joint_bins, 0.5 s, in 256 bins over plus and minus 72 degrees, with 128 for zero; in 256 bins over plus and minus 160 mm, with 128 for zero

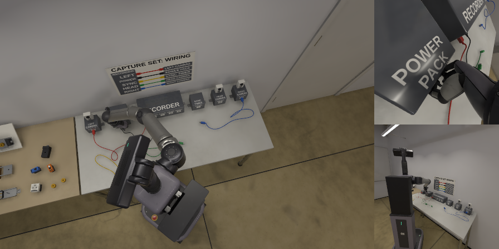R joints 79 24 62 53 100 75 -17, 539 -181 31, 20 28 -94, -67 -66 -34, 1, tips 14 29 89, 16 47 91, 6 38 52, -8 36 47. Torso joints 825. Base. Camera -131 36 1514, 21 -31 -93, -81 -59 1

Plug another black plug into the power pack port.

129 125 125 126 124 126 136 0 129 128 129 128 128 128 128 128 128 128 128 128 128 128 128 128
